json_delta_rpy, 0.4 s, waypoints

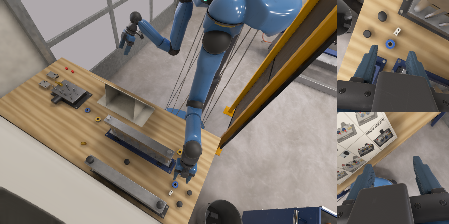R 461 -255 1133, 47 17 -86, 33 -94 0, 70. L 273 631 1029, 16 30 -94, 89 -45 0, 52. Base. Camera 447 753 1884, -20 -51 -84, -97 23 9

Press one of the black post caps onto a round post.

{"right": {"position": {"x": 0.5, "y": 0.6, "z": 0.1}, "rotation": {"roll": 0.0, "pitch": 0.1, "yaw": 0.0}}, "left": {"position": {"x": -0.6, "y": 87.5, "z": -119.3}, "rotation": {"roll": 0.2, "pitch": 0.0, "yaw": 0.0}}, "base": {"forward": 0.1, "left": 0.0, "turn_left": 0.0}}
